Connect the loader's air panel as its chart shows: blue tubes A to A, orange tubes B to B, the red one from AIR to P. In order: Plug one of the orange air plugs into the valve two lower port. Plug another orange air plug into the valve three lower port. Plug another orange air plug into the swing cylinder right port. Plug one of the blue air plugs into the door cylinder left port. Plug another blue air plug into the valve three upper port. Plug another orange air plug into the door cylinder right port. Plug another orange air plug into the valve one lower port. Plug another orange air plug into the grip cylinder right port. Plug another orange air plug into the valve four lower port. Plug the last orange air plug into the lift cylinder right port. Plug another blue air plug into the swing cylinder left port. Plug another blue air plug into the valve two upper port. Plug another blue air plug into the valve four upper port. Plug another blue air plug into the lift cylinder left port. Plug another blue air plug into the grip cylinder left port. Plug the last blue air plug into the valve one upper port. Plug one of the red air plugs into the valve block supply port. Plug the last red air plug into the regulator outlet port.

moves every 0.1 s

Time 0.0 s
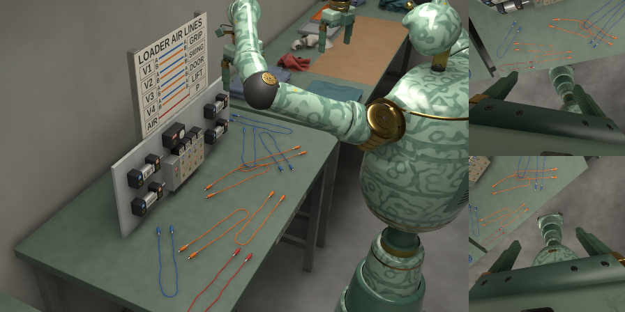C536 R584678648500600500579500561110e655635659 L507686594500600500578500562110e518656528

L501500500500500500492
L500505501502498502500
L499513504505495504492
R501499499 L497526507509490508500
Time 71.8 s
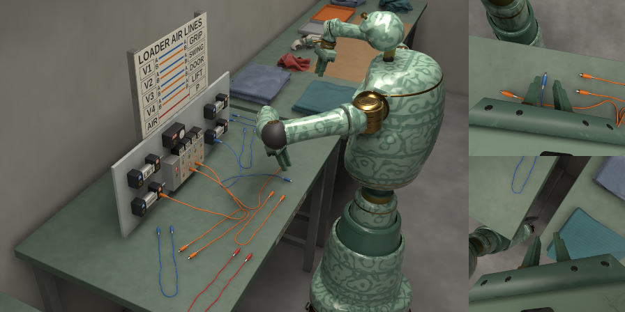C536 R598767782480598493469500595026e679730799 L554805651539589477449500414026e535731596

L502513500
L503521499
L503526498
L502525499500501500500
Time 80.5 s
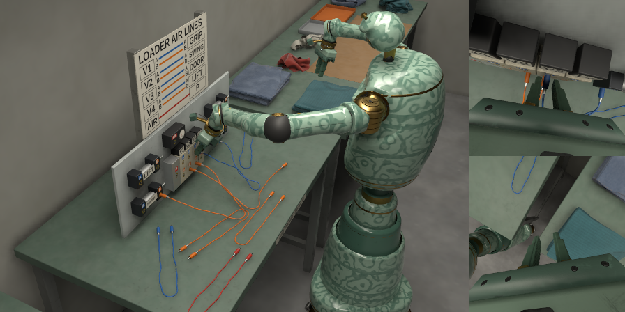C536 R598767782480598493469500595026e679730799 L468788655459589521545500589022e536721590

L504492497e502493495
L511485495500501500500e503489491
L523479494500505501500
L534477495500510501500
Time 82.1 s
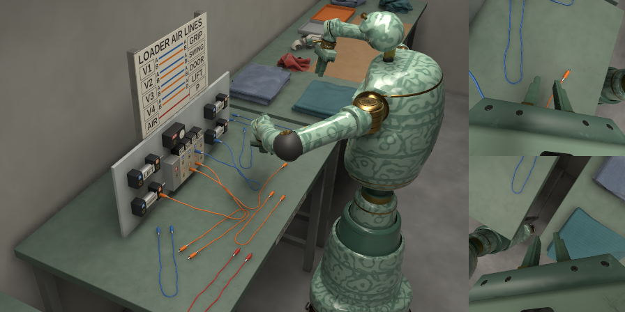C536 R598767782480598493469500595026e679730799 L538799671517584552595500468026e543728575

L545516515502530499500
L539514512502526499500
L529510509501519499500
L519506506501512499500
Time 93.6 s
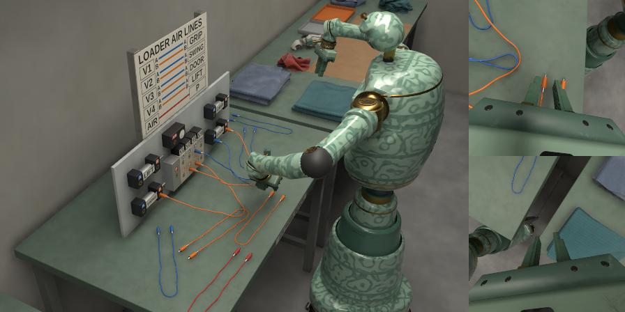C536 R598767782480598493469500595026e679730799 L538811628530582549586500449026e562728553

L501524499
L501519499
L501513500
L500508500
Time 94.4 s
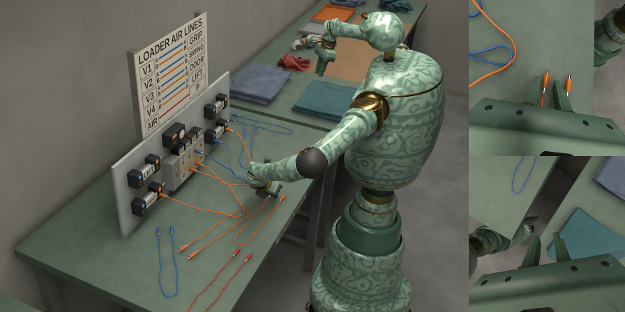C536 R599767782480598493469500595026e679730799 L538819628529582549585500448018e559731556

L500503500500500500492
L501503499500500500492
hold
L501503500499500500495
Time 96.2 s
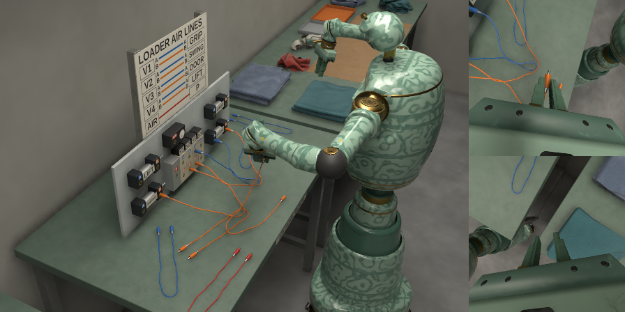C536 R598767782480598493469500595026e679730799 L528774626516583554596500471011e571724547

L462461495501473500500
L455477494501468500500
L451490494500466500500
L450498494500465501500
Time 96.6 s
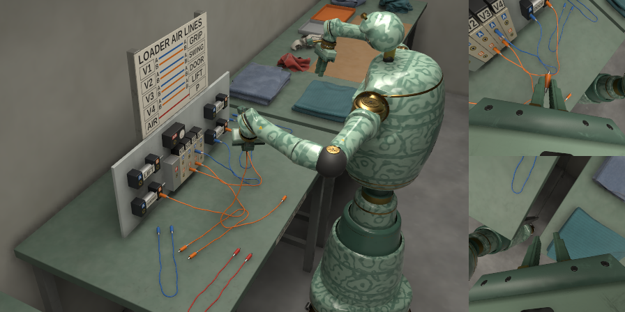C536 R598767782480598493469500595026e679730799 L510763624493582556599499514011e570723548

L450505493500464501500
L451512493500464501500
L451523493500465501500e484499510
L452533493500466501500e479498514
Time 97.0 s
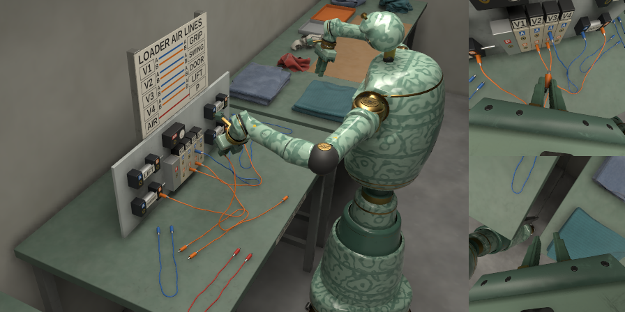C536 R598767782480598493469500595026e679730799 L489769621466582545579499561011e564723552

L453540494500468501500
L454542497499472501500
L458539503499480501500
L463532508500487501500
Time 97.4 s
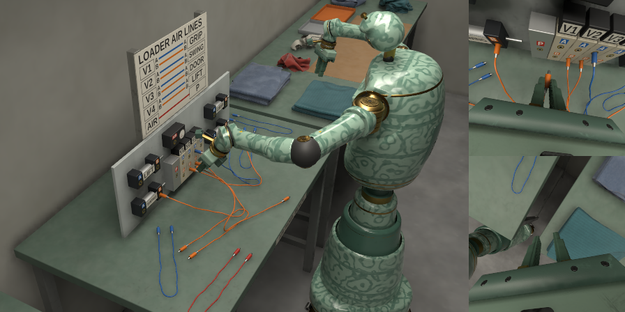C536 R598767782480598493469500595026e679730799 L470785621451583528550500586011e552724562

L473522508500493501500
L483513506
L491506503
L497503501
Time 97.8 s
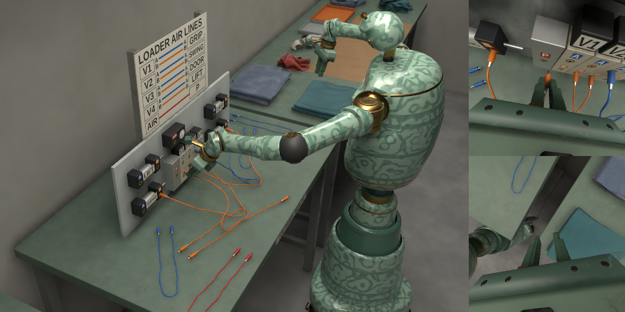C536 R598767782480598493469500595026e679730799 L461792624449582525545500589011e546726570

hold
L500500500
hold
hold
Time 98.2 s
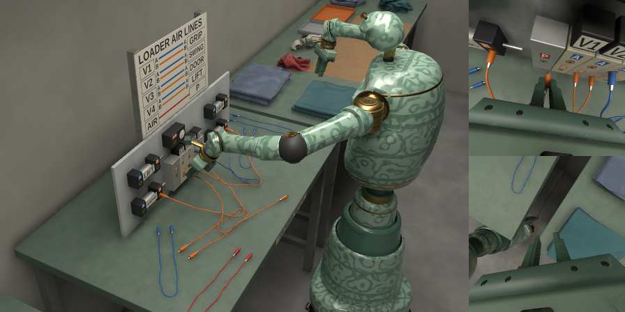C536 R598767782480598493469500595026e679730799 L461792624449582525545500589011e546726571

hold
hold
hold
L501504504e498498503
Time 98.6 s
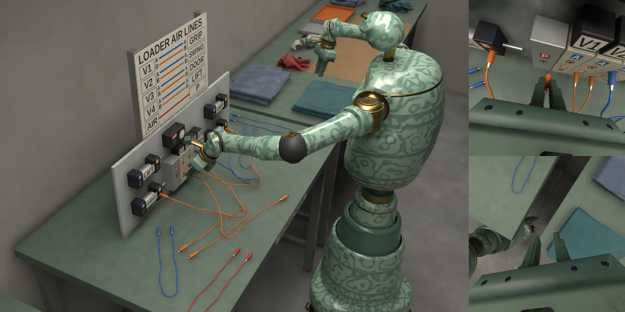C536 R598767782480598493469500595026e679730799 L461792624449582525545500589011e546726571

L502509508e497498505
L504513512
L505516513
L505515512
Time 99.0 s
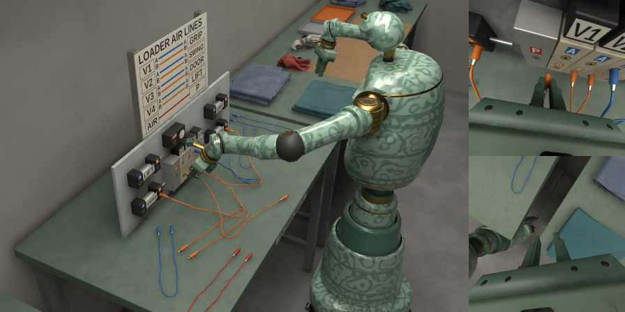C536 R598767782480598493469500595026e679730799 L462798628449582525545500589011e544727574

L504513511
L501509509
L498506507
L495502505
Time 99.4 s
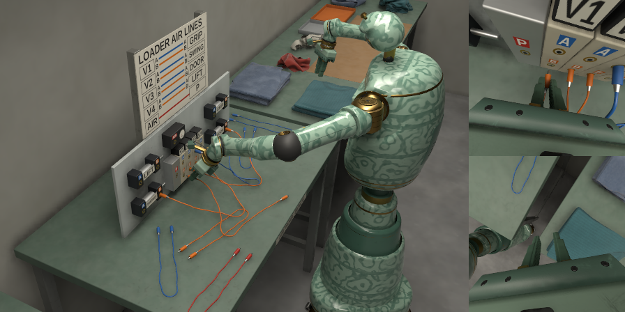C536 R598767782480598493469500595026e679730799 L462802632449582525545500589011e542729577

L494500503
L493499503
L493499504
L491499505
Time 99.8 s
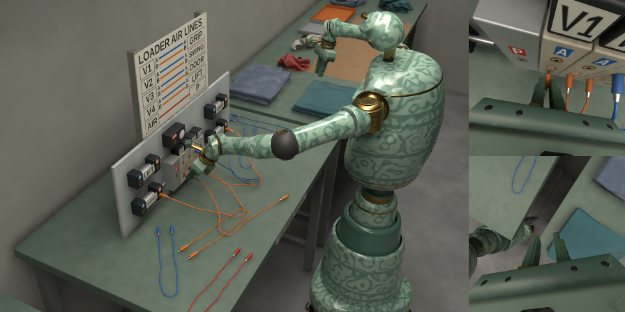C536 R598767782480598493469500595026e679730799 L460802634449582525545500589011e541730580

L489499506
L490499505
L491500504
L494499503
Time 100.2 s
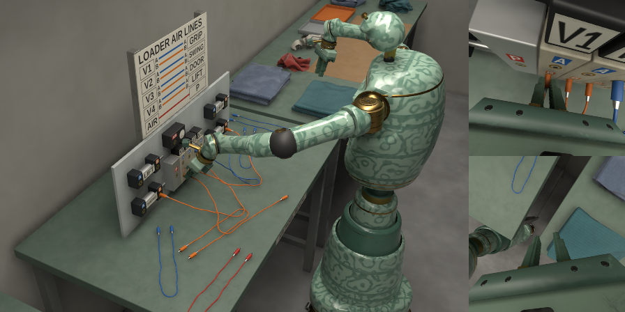C536 R599767782480598493469500595026e679730799 L458802634450583525545501589011e540730582

hold
hold
L498499501
L502499499
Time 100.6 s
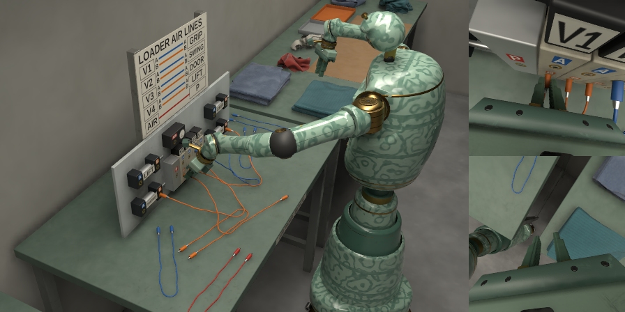C536 R599767782480598493469500595026e679730799 L458802634450583525545501589011e540730582

L503499499
hold
hold
hold
L502499500500501500511
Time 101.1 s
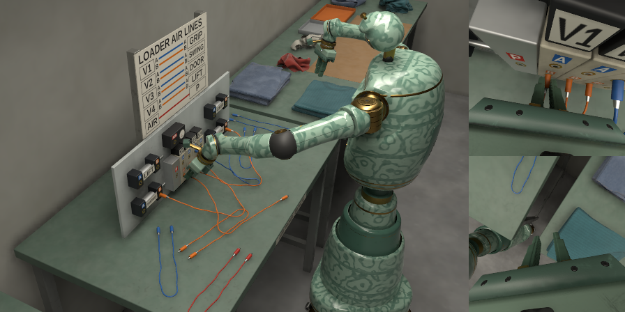C536 R598767782480598493469500595026e679730799 L458802634449582525545501589011e540730581

hold
hold
hold
L502499499
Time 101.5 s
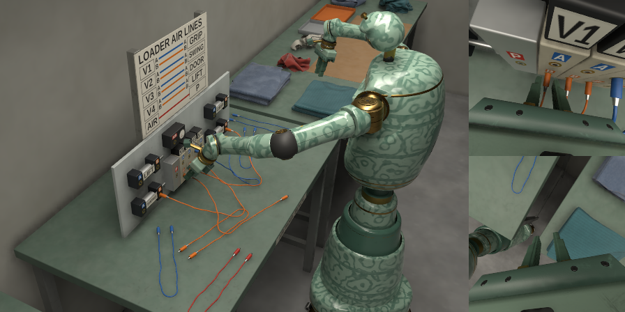C536 R598767782480598493469500595026e679730799 L459802634449582526545501589022e541730581

L506493497
L512486494
L523479491500504500500
L533477489500509500500
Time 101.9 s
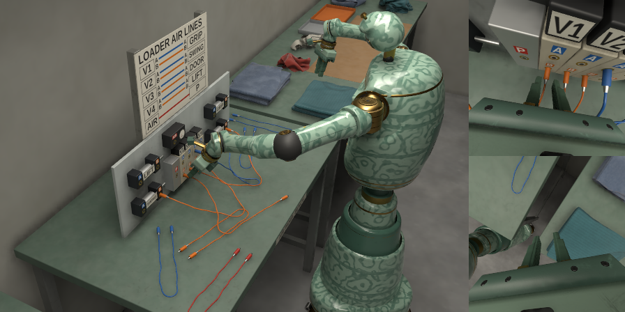C536 R598767782480598493469500595026e679730799 L464797632449582526547501588022e544727574

L543484489500519500500
L549493491500528499504
L549501494501532499500
L547506496501533500500
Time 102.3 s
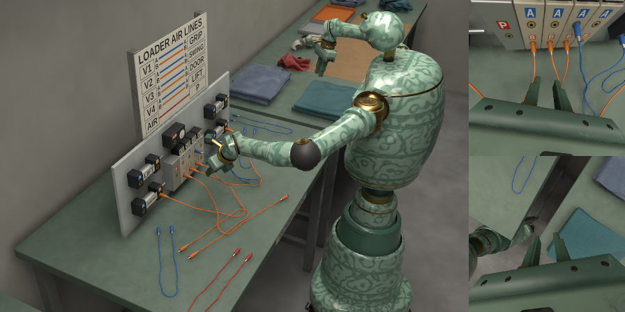C536 R598767782480598493469500595026e679730799 L483793628462582542575501567026e555726559

L546507497500533500500
L547507497500534499500
L547507496501534499500
L547508496501534499500
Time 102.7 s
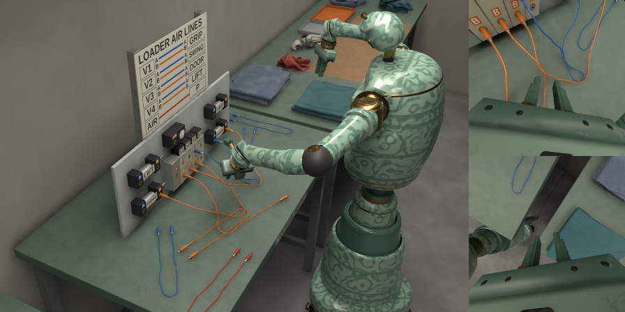C536 R598767782480598493469500595026e679730799 L503797626486582555597501524026e563727553

L547508497500534500500
L547507497500534500500
L546507496501533499500
L546507496500533499500
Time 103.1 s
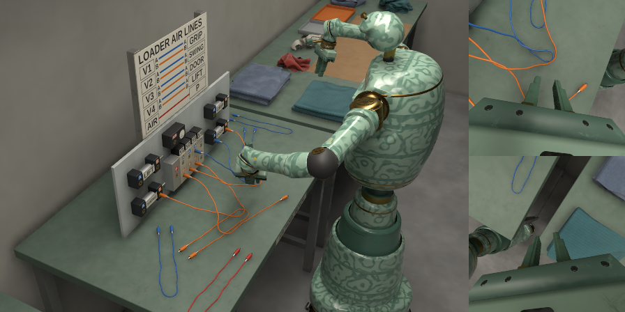C536 R598767782480598493469500595026e679730799 L522800625513582555597501476026e565727551

L547507496500533499500
L546508496500533499500
L542507497500531499500
L537506497500527499500
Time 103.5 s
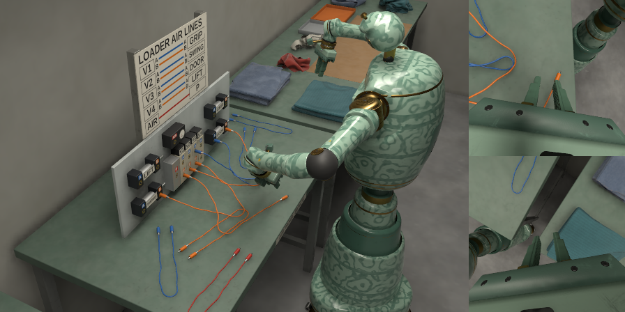C536 R598767782480598493469500595026e679730799 L541803623537582543576500435026e565728551

L527505498500519499500
L518503498500513500500
L509501499500507500500
hold
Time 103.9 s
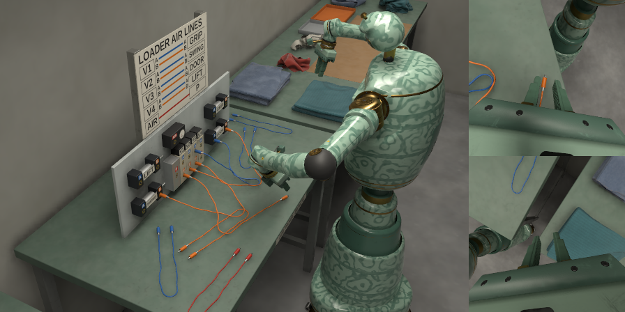C536 R598767782480598493469500595026e679730799 L549804622545582535561500421026e564728552

hold
hold
L501506501
L502513501
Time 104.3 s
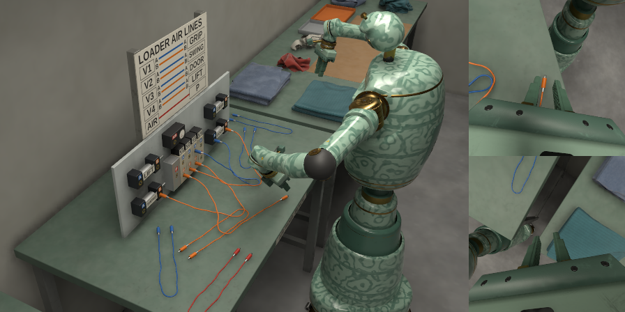C536 R598767782480598493469500595026e679730799 L549805622545582535561500420026e564729552

L503521501500499499500
L504525501
L503524501501499500500
L501519500
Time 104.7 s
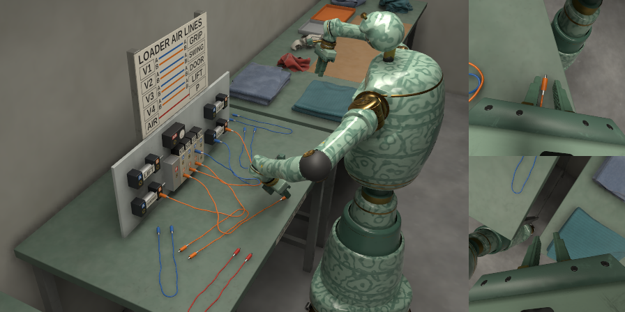C536 R598767782480598493469500595026e679730799 L550815623546581535561500421026e561732554

L500513500
L500508499
L501504499
L501503499499500500492
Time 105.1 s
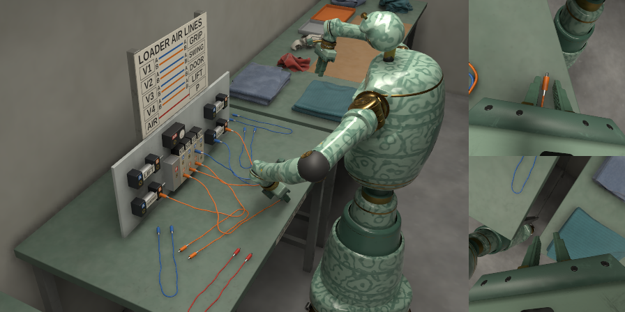C536 R599767782480598493469500595026e679730799 L550819623546581536562500421026e560733555

hold
L501503499500500500492
hold
L502503499499500500495
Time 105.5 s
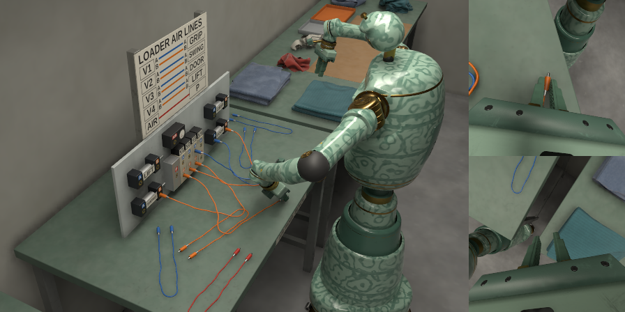C536 R599767782480598493469500595026e679730799 L550819623545581536562501421012e560733555

hold
L502503499500500500496
hold
hold
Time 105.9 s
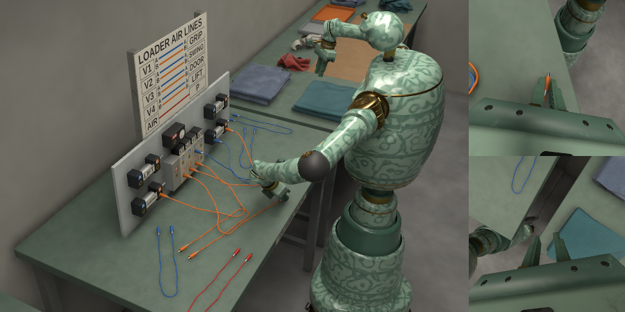C536 R598767782480598493469500595026e679730799 L550819623545581536562501421011e560733555

L501493499
L501482499
L499465503500498500500
L497453507500495500500
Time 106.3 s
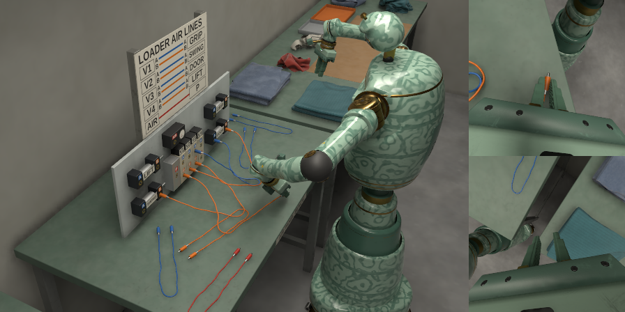C536 R598767782480598493469500595026e679730799 L550811623545582537563501422011e563730553

L494445510499492500500
L492441513500489499500
L491440515500488499500
L490440517500487499500
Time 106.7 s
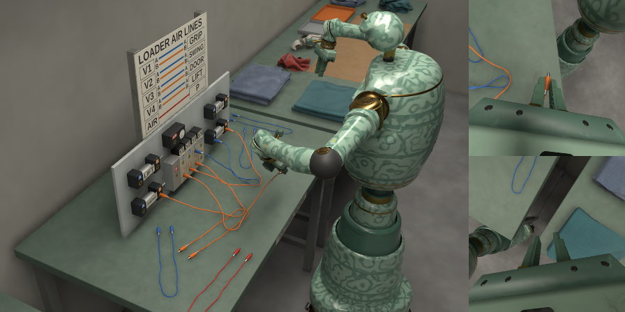C536 R598767782480598493469500595026e679730799 L547787628538582542574500433011e568725549

L488441520500484499500
L486445524501481499500
L482457532501475499500
L478472540500469500500
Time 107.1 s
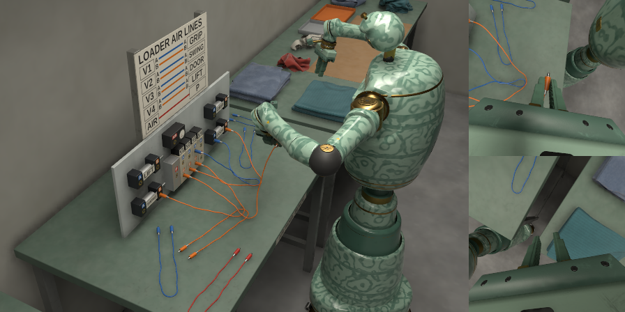C536 R598767782480598493469500595026e679730799 L541765639525582551590499456011e566723550

L476486543500465500500
L475494544501464500500e478495516
L475498543501465501500e474495524
L475498543500465501500e470495528
